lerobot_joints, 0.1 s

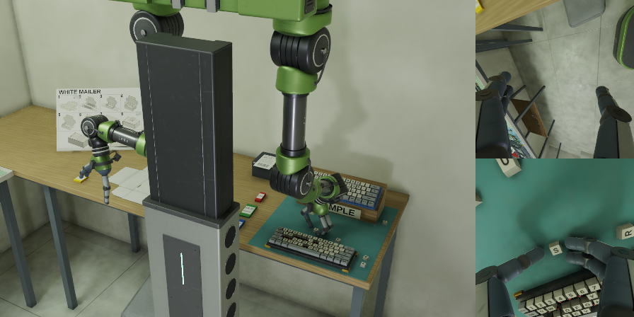R joints 8 -7 74 45 -63 85, 396 -197 804, 0 0 -100, -40 -92 0, 28, tips 0 -23 129, 12 22 131, -12 22 130. L joints 91 -14 112 -13 -115 -18, 46 524 976, -4 36 -93, -27 -90 -33, 126, tips 0 75 145, 12 -74 147, -12 -74 147. Torso joints 833. Base. Camera -1126 -686 1933, 78 42 -47, 47 -88 0
{"right_j1.pos": 8.2, "right_j2.pos": -7.1, "right_j3.pos": 73.5, "right_j4.pos": 44.5, "right_j5.pos": -62.6, "right_j6.pos": 85.3, "right_grip.pos": 22, "right_thumb_x.pos": 0.0, "right_thumb_y.pos": -23.2, "right_thumb_z.pos": 129.3, "right_index_x.pos": 11.5, "right_index_y.pos": 22.4, "right_index_z.pos": 130.8, "right_middle_x.pos": -11.5, "right_middle_y.pos": 21.8, "right_middle_z.pos": 130.3, "left_j1.pos": 91.4, "left_j2.pos": -14.5, "left_j3.pos": 111.7, "left_j4.pos": -13.4, "left_j5.pos": -114.6, "left_j6.pos": -18.0, "left_grip.pos": 100, "left_thumb_x.pos": 0.0, "left_thumb_y.pos": 75.2, "left_thumb_z.pos": 145.4, "left_index_x.pos": 11.5, "left_index_y.pos": -74.1, "left_index_z.pos": 146.5, "left_middle_x.pos": -11.5, "left_middle_y.pos": -74.1, "left_middle_z.pos": 146.5, "t1.pos": 833.5, "forward.pos": 0.0, "left.pos": 0.0, "turn_left.pos": 0.0}

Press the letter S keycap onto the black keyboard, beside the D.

{"right_j1.pos": 8.1, "right_j2.pos": -8.5, "right_j3.pos": 78.0, "right_j4.pos": 43.5, "right_j5.pos": -64.7, "right_j6.pos": 87.7, "right_grip.pos": 27, "right_thumb_x.pos": 0.0, "right_thumb_y.pos": -26.3, "right_thumb_z.pos": 129.3, "right_index_x.pos": 11.5, "right_index_y.pos": 24.9, "right_index_z.pos": 130.0, "right_middle_x.pos": -11.5, "right_middle_y.pos": 24.9, "right_middle_z.pos": 130.2, "left_j1.pos": 91.4, "left_j2.pos": -14.5, "left_j3.pos": 111.7, "left_j4.pos": -13.4, "left_j5.pos": -114.6, "left_j6.pos": -18.0, "left_grip.pos": 100, "left_thumb_x.pos": 0.0, "left_thumb_y.pos": 75.2, "left_thumb_z.pos": 145.4, "left_index_x.pos": 11.5, "left_index_y.pos": -74.1, "left_index_z.pos": 146.5, "left_middle_x.pos": -11.5, "left_middle_y.pos": -74.1, "left_middle_z.pos": 146.5, "t1.pos": 833.5, "forward.pos": 0.1, "left.pos": 0.0, "turn_left.pos": 0.0}
